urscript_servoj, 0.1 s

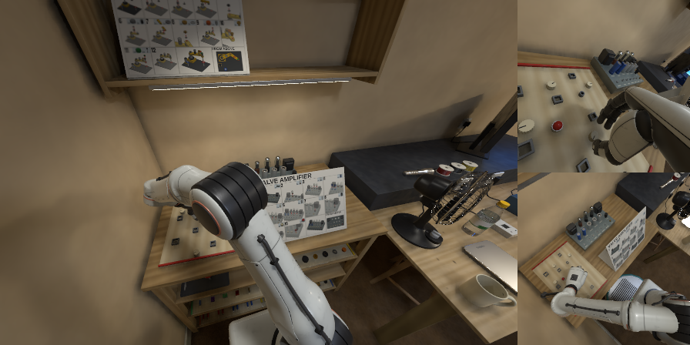R joints -37 30 94 -63 80 94, 603 237 885, 0 0 -100, 50 -87 0, 34, tips 21 39 176, 34 94 178, 8 94 177, -14 57 94, -30 55 85. Torso joints 465. Base. Camera 25 134 1545, 77 -21 -61, -27 -96 0
servoj([-0.6414, 0.5169, 1.6456, -1.1012, 1.3913, 1.6429])
rq_move(192)
set_thumb([0.021, 0.039, 0.176])
set_index([0.034, 0.094, 0.178])
set_middle([0.008, 0.094, 0.177])
set_ring([-0.014, 0.057, 0.094])
set_little([-0.030, 0.055, 0.085])
set_torso([0.465])
set_base([0.000, 0.000, 0.0000])

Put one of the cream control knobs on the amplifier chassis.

servoj([-0.6384, 0.4697, 1.7168, -1.1068, 1.2734, 1.6041])
set_base([0.000, 0.000, 0.0003])
